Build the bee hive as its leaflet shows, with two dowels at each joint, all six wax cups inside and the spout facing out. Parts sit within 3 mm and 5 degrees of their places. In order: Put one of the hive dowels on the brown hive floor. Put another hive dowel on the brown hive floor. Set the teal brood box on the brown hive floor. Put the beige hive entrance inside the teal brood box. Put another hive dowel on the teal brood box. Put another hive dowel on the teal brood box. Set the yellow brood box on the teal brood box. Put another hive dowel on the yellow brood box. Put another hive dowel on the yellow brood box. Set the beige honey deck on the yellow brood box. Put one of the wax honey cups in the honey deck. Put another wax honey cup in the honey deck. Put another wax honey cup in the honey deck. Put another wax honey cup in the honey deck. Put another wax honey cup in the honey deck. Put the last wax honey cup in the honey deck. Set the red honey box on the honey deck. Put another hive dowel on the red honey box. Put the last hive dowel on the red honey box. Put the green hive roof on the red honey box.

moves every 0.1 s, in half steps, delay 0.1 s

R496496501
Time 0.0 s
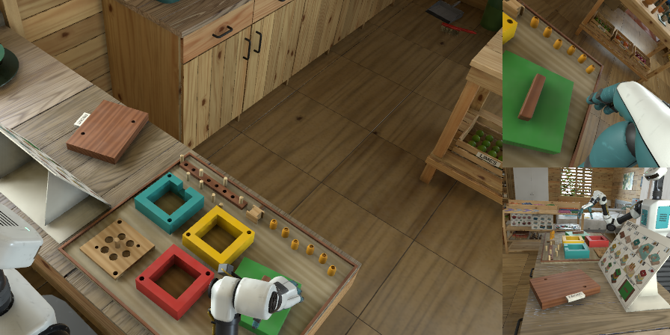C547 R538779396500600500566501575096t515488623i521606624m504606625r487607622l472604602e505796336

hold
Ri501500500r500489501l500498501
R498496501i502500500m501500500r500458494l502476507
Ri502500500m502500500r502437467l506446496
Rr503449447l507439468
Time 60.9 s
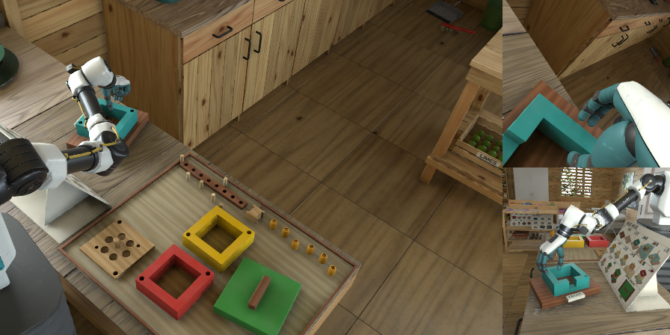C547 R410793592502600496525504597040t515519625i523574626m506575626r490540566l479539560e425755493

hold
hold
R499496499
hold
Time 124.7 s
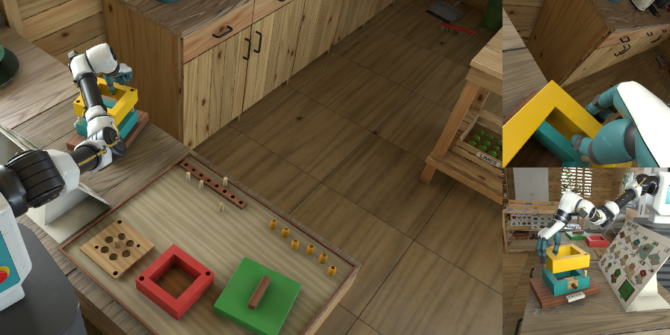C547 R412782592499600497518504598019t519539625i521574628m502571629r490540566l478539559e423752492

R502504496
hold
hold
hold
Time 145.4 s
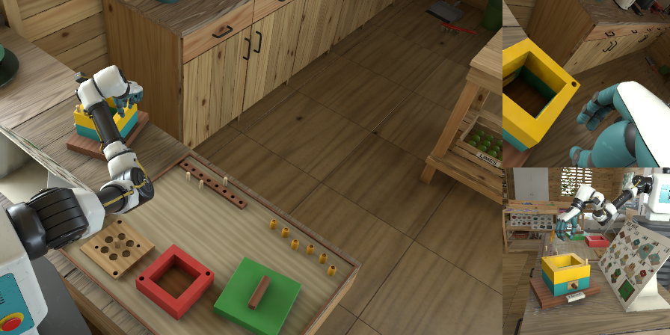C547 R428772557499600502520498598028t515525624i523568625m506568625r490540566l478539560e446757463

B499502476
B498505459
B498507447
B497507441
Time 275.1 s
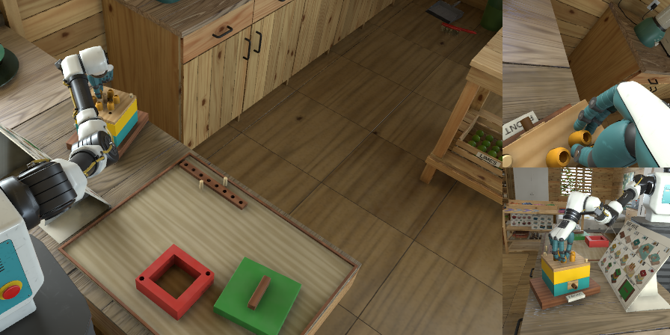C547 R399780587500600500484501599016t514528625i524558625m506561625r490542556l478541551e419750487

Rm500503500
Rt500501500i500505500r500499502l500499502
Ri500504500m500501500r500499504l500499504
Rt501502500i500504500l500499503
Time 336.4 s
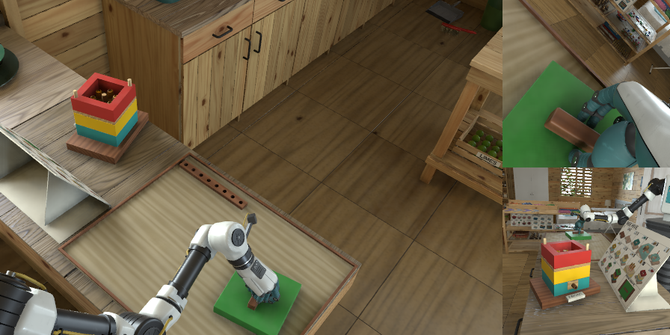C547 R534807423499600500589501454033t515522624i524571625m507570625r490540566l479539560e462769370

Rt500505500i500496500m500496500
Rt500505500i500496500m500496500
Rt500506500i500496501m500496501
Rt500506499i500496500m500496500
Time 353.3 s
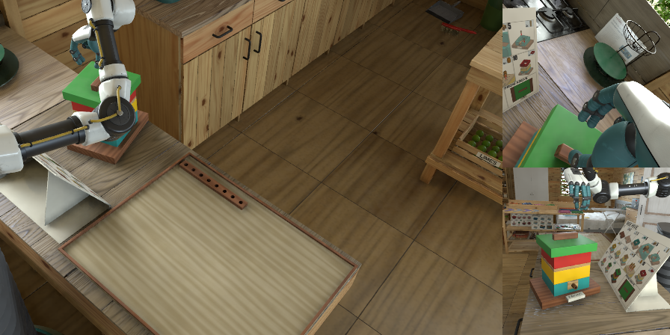C547 R402734563498600500406499533037t515521624i524572625m506572625r490540565l478539560e432720489

R494498499
hold
hold
hold
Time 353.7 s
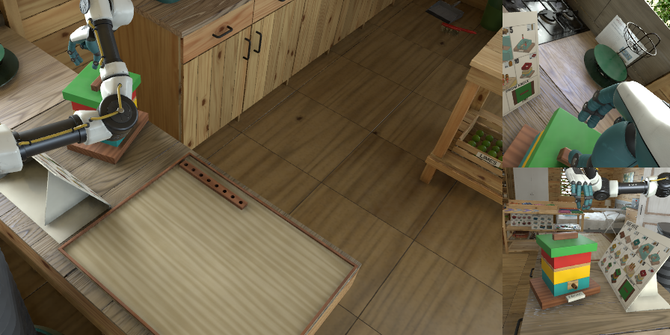C547 R401734563498600499406498533037t515521624i524572625m506572625r490540565l478539560e435717486

hold
R499498497
R498498499
hold
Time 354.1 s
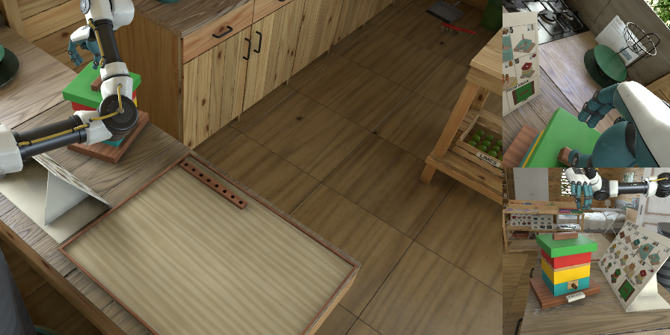C547 R402734563497600499406498533037t515521624i524572625m506572625r490540565l478539560e435717486

hold
hold
hold
hold
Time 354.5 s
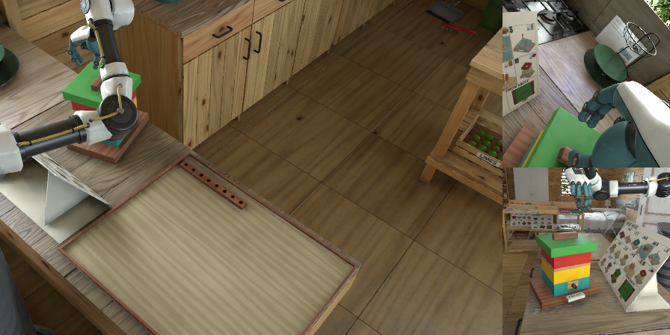C547 R401734563497600499406498533037t515521624i524572625m506572625r490540565l478539560e435717486

hold
hold
hold
hold
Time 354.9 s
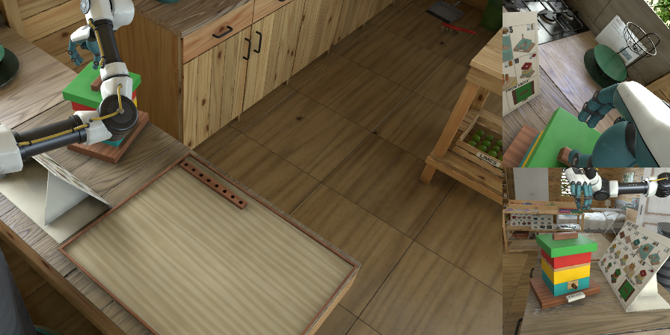C547 R401734563497600499406498533037t515521624i524572625m506572625r490540565l478539560e435717486

done
